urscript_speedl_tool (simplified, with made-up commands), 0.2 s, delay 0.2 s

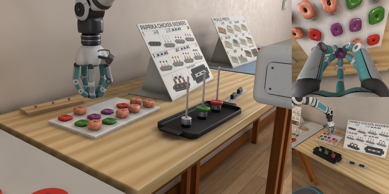R -165 267 944, 0 100 0, -97 0 22, 31, tips 0 -24 147, 22 -7 147, 14 19 147, -14 19 147, -21 -6 146. Base. Camera 334, 0 29 96, 100 0 0

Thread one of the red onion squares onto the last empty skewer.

speedl(in_tool([0.029, -0.131, -0.057, 0.01, 0.00, 0.09]), a=5)
rq_move(228)
set_thumb([0.000, 0.000, 0.000])
set_index([0.000, 0.000, 0.000])
set_middle([0.000, 0.000, 0.000])
set_ring([0.000, 0.000, 0.000])
set_little([0.000, 0.000, 0.000])
set_base([0.000, 0.000, 0.00])
